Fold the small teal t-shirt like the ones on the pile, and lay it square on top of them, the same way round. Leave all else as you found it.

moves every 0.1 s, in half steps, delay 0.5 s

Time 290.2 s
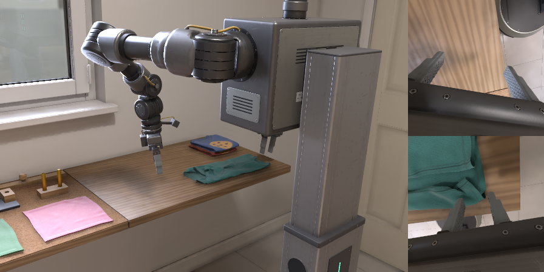C518 R570660696487599500577510564042e628556683 L462645608514599503520500402107e428535566

R506500495 B503500501
R506500495 L498500498 B504500501
R505500493 B504500502
R507500491 B505500502
R511498489 L500500498 B506500502
R515500488 B507500502
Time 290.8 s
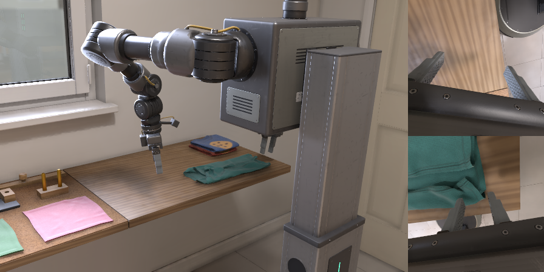C518 R570660695487599500577510564042e628556683 L462644609514599503520500402107e428535566

R515500488500502500500 B508500503
R517500486 L498500500500498500500 B509500503
R516500484 L498500498 B509500503
R520500484 B510500503
R522500482500502500500 B511500504
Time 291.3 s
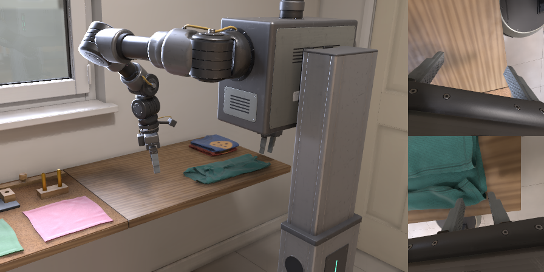C518 R569660695487599500576510564042e628556685 L460645610514599503521500402107e426535567

R524500481 B512500504
R524500479 B512500504
R526500479498502500500 B513500504
R528500477 L500500498 B514500504
R532500476500502500500 B514500505
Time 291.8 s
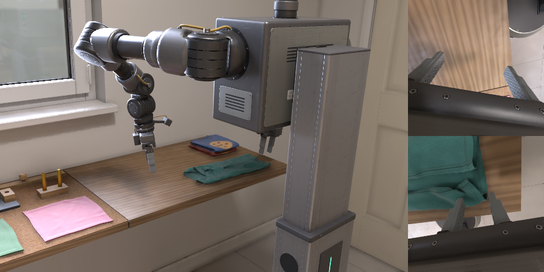C518 R569660696487599500576510564042e628555688 L455645612514599503523500403107e423535569

R531500474 B515500505
R531498474500502500500 B515500505
R531500474 B516500505
R533500474500502500500 L498500498 B516500505
R535500472500502500500 B517500505
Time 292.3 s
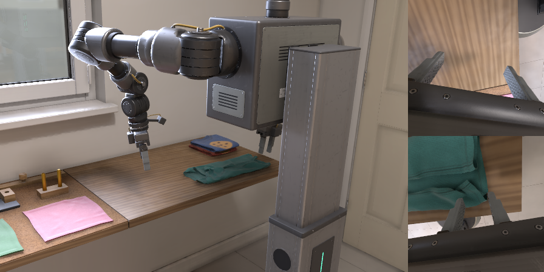C518 R568660696487599499576511564042e627555692 L450645616514599503524500403107e418535572

R535500474 B517500506
R535500472500502500500 B517500506
R535500470500502500500 B517500506
R537500472500504500500 B517500505
R537500472 B518500506
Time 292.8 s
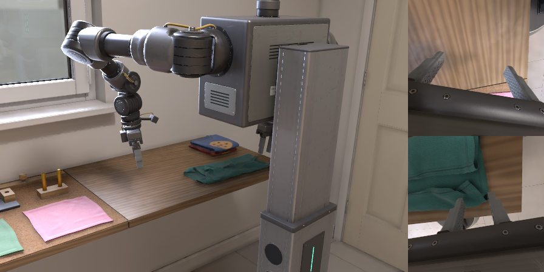C518 R568660696487599500576510564042e627554696 L443645620514599504526500404107e412535575

R537498472 B518500506
R537500472500502500500 B517500506
R537500470 B517500505
R537500470500502500500 B517500505
R537498472500504500500 B517500506
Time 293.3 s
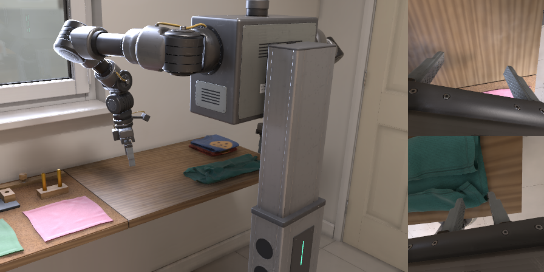C518 R568660696487599500576510564042e625552701 L435645624514599504528500404107e405535579

R537500474 B517500506
R535500474 B517500505
R535500472498502500500 B516500505
R533500472 B516500505
R533500474500502500500 B515500505
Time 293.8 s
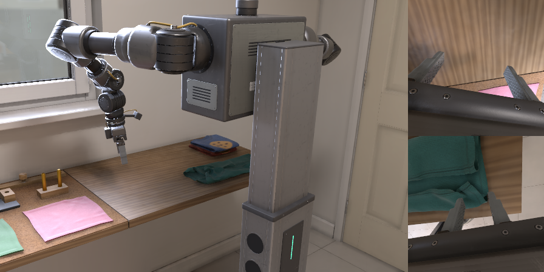C518 R568660697487599500576510564042e623550705 L427645628514599504530500405107e398535583

R532500476500502500500 B515500505
R530498477 B514500505
R530498477500502502500 B514500505
R530500477 B513500504
R530500479500504500500 L502500502 B513500504
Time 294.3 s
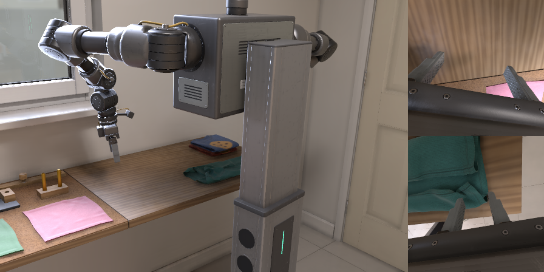C518 R568660697487599499576510564042e621547710 L419645633513599505532500405107e391535586

R526500479 B512500504
R524500481 B511500504
R524500481 B510500503
R522498484500502500500 L500498500 B510500503
R520500484 B509500503
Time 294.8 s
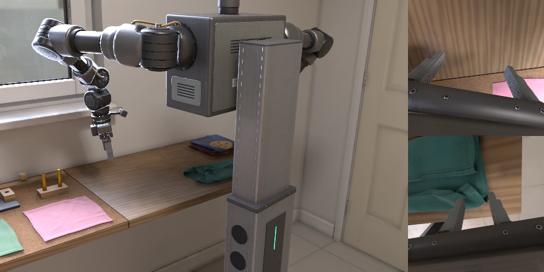C518 R568660697486599499576511564042e617544713 L413645636513599505534500406107e386535589

R519500486500502500500 B508500502
R517500488 L500500502 B507500502
R515498490 B507500502
R513500491 L502500500 B506500502
R511500491500502500500 B504500501
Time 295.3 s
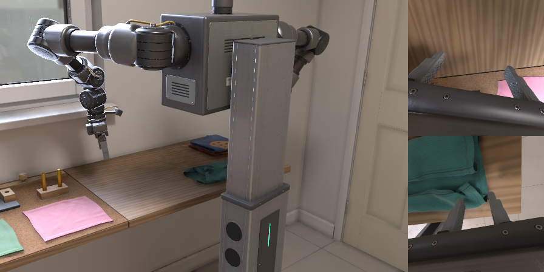C518 R568660697487599500576511564042e614541716 L408645638513599505535500406107e381535591

R507500491 B503500501
R507498493 L502500500500502500500 B503500501
L502500502
R504500498 L500500504
R506500495
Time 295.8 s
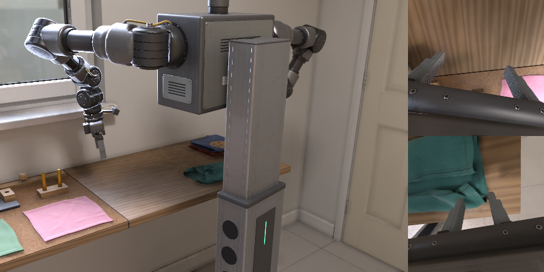C518 R568660697487599499576511564042e611540719 L405645640513599505536500407107e378535593

R507500491 B500500498
R507500491 L502500500
L502500502 B500500497
R498500500 L500500504 B500500496
R496500502 L500500504500502500500 B500500495
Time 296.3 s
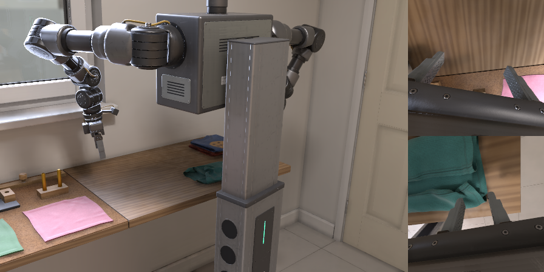C518 R568660697487599499576510564042e610540719 L404645641513599505535500406107e378535594

R494500503500498500500 B500500495
R492500503 L502500502 B500500494
R490500503500498500500 L502500502 B500500493
R490500503500498500500 L502500504 B500500492
R490500505500496500500 B500500492
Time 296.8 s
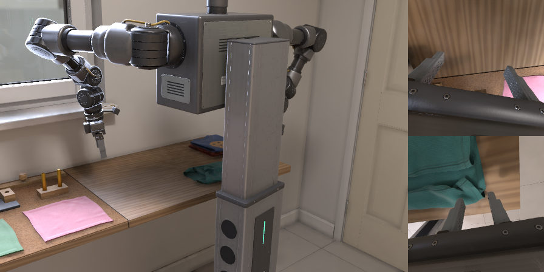C518 R570660695487599500577510563042e612540718 L405645643513599505534500406107e378535595

R489500507 B500500491
R487500507500496500500 L500500502 B500500491
R485498506 L502500502500502500500 B500500490
R485498508500496500500 L502500504 B500500489
R485500508500496500500 B500500488
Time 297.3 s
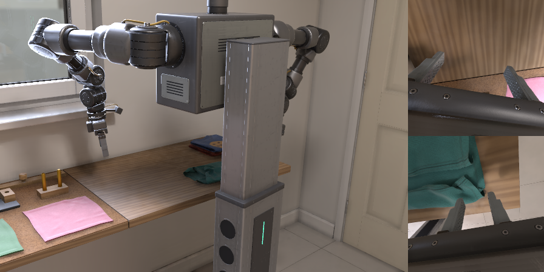C518 R571660695487599500577511562042e614540717 L407645646514599504531500405107e379536599

R485502508500494500500 L502498504 B500500487
R481500508 B500500487
R479498510500494500500 L502500504 B500500486
R477500511500494500500 B500500485
R479500510500494500500 L500500502500502500500 B500500485
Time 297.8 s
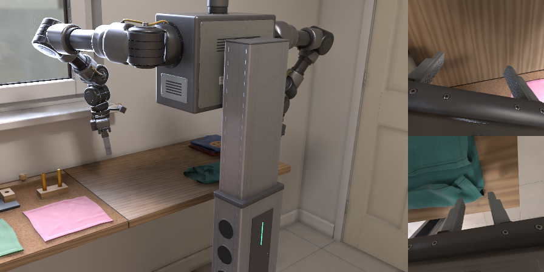C518 R571660695487599500578511562042e618541714 L410645651514599504527500404107e380536605

R477500511500494500500 L500500502 B500500484
R475500511500494500500 L502500502 B500500483
R475500511500494500500 L502500502 B500500483
R473500513500492500500 B500500483
R471500515500492500500e478510520 B500500482
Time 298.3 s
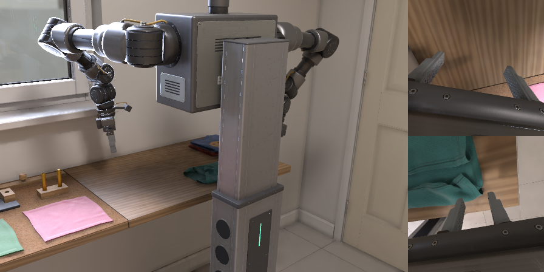C518 R572660694487599500578511562042e622543710 L414645657514599503521500402107e381536613

R471500513500492500500 L502500502 B500500481
R471498515502492500500 B500500480
R471500513500492500500 L502500502500502500500 B500500480
R471500515500492500500 L502500502 B500500480
R467500516500492500500 B500500479
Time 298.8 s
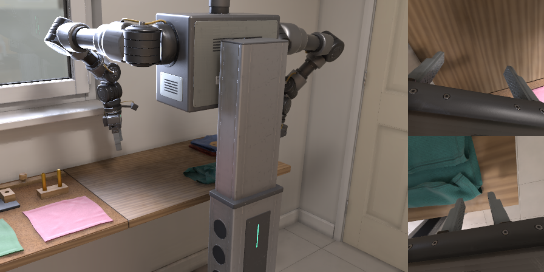C518 R573660694486599500578511561042e627546706 L419645664514599502514500401107e383536622

R465500516500492500500 B500500479
R465500516500492500500 B500500479
R466500518500490500500 L502498502 B500500478
R466500518500490500500 B500500477
R465500516500490500500 L502500502 B500500477
